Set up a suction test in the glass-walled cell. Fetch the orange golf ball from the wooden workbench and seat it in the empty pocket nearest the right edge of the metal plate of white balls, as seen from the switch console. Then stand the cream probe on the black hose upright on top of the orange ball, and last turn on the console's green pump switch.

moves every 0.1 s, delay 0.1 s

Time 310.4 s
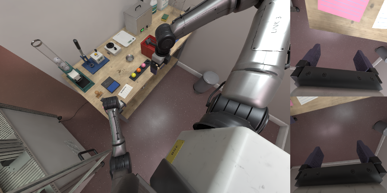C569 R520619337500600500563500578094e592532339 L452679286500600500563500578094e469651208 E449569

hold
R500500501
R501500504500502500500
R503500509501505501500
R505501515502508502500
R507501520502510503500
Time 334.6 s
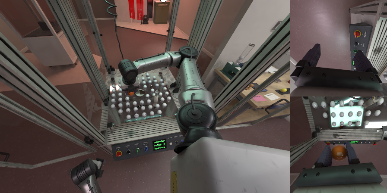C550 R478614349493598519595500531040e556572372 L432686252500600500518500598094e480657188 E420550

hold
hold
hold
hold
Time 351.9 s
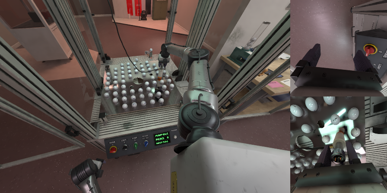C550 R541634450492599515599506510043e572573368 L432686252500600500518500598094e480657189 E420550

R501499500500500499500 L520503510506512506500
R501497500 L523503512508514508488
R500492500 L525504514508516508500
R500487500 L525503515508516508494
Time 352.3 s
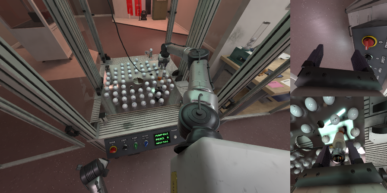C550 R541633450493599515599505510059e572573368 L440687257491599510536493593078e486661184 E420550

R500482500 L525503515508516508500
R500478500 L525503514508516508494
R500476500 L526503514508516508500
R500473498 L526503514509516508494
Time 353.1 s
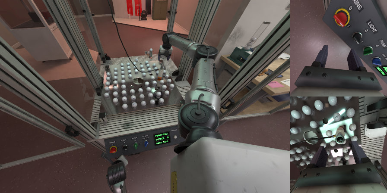C550 R541613446494599516599505511070e579568364 L460689268481591537573488567054e494666175 E420550

R501472461501486497500 L526502514509516508500
R501477465501486498500 L526502514508515508494
R501482472500489498500 L527502515508516509500
R501486479500492498500 L527502514508516508494
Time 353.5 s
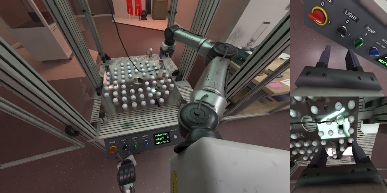C550 R542601431495598517596500528070e591562357 L471690274481583552588491547042e496667171 E420550

R500493488499495499500 L525502512508515508500
L523501512508514507497
L519502510506512506500e496499496
L515501508505509504500e495499498
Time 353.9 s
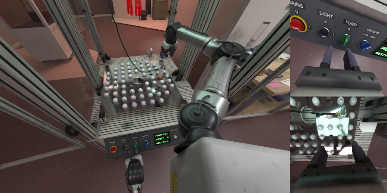C550 R542597425495599516593499535070e595561354 L482691279484574565596497527033e497667169 E420550

L508501504
L503500501501502501500
hold
L500500500500500500500
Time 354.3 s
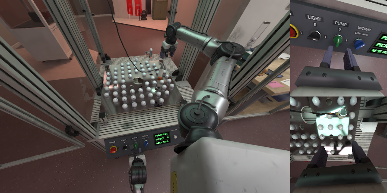C550 R542597425495599516593499535070e595561354 L486691281487571569598500518033e496667168 E420550

L499502501500500500503
L497507508
L495513515500500499497
L494517521500499499500
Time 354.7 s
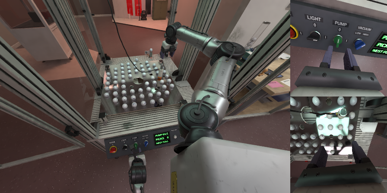C550 R542597425495599516593499535070e595561354 L485693282487571569598500518033e496666169 E420550

L494517521
L496515516500500500497
L498511511500500500497
L499506505
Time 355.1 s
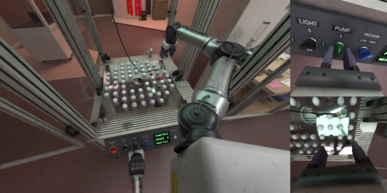C550 R542597425495599516594499535070e595561354 L483699290487571569598499519030e496666177 E420550

L500503502500500500497
L500500500500500500497
L500500500500500500497
hold
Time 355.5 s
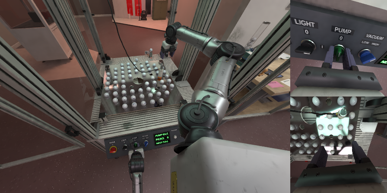C550 R542597425495599516593499535070e595561354 L483701292487571569598500519027e496666178 E420550

hold
L500500500500500500497
hold
L500500500500500500497
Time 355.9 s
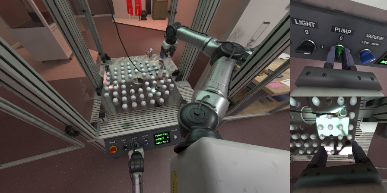C550 R542597425495599516594499535070e595561354 L483701292487571569598499519022e496666178 E420550

hold
L500500500500500500497
hold
L500500500500500500497
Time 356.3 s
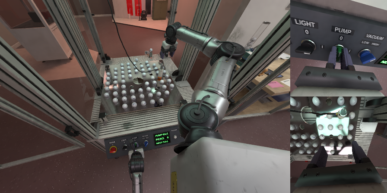C550 R542597425495599516593499535070e595561354 L483701292487571569598500519016e496666178 E420550

hold
L500499500500500500497
hold
L501500500500500500497
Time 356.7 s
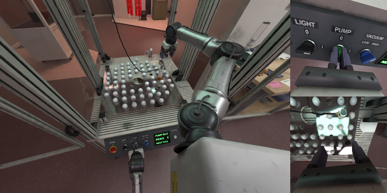C550 R542597425495599516593499535070e595561354 L483701292487571569598500519009e496666178 E420550

hold
hold
hold
hold
L501500500498509509500
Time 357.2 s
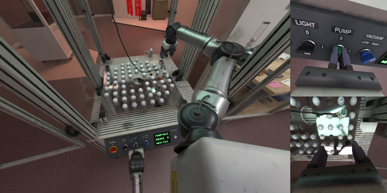C550 R542597425495599516593499535070e595561354 L483701292487571569598500518009e496666178 E420550

L501500500496520519500
L501500500494529529500
L501500500494535534500
L501500500493538537500
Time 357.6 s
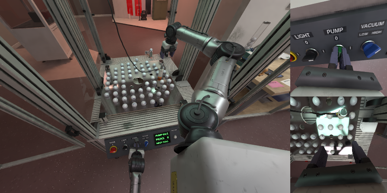C550 R542597425495599516594499535070e595561354 L483701292487571569595530488009e487663178 E420550

L501500500493538537500e454474510
L501500500493536536500
L501500500493534534500
L501500500494528528500
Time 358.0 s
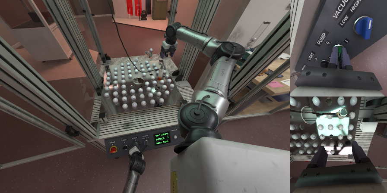C550 R542597425495599516594499535070e595561354 L483701292487571570549566443009e469653182 E420550

L501500500496522522500
L501501500498513513500
hold
L501501500500500500500
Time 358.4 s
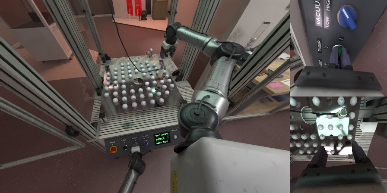C550 R542597425495599516594499535070e595561354 L483701292487571570513571431009e460645187 E420550

hold
hold
L501500500500500500500
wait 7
L501500500500500500519
hold
hold
hold
hold
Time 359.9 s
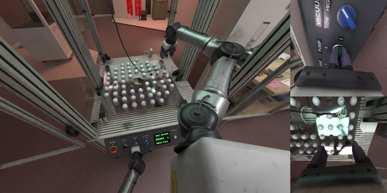C550 R542597425495599516594499535070e595561354 L483701292487571570513571430013e460645187 E420550

hold
L499500500500500500503
L500495495
L502488488500499500503
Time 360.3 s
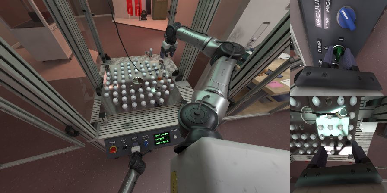C550 R542597425495599516593499535070e595561354 L483701292487571570513571430030e460645187 E420550

L504480479
L505473473500500500503
L505471471
L504472472
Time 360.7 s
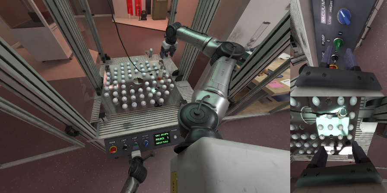C550 R542597425495599516593499535070e595561354 L485692283487571569513571431036e456644180 E420550

L505476476
L504480481
L502487488
L501494495500500500505
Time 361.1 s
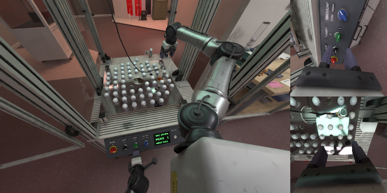C550 R542597425495599516593499535070e595561354 L486682273487571569513571431036e452641171 E420550

hold
hold
hold
L500500500500500500497
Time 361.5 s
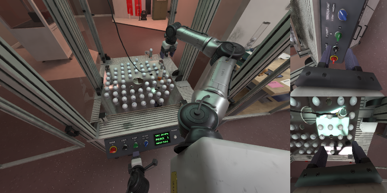C550 R542597425495599516593499535070e595561354 L486682273487571569513571431041e452641170 E420550

hold
hold
hold
hold
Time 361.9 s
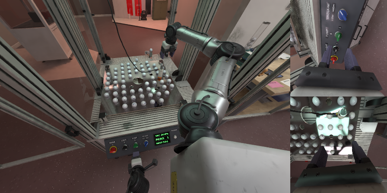C550 R542597425495599516594499535070e595561354 L486682273487571569513571431037e452641170 E420550

hold
hold
hold
hold
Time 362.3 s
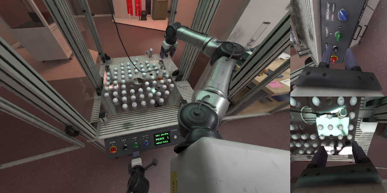C550 R542597425495599516594499535070e595561354 L486682273487571569513571431037e452641170 E420550

hold
hold
hold
hold
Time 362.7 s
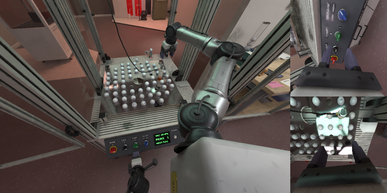C550 R542597425495599516594499535070e595561354 L487682273487571569513571431037e452641170 E420550

done
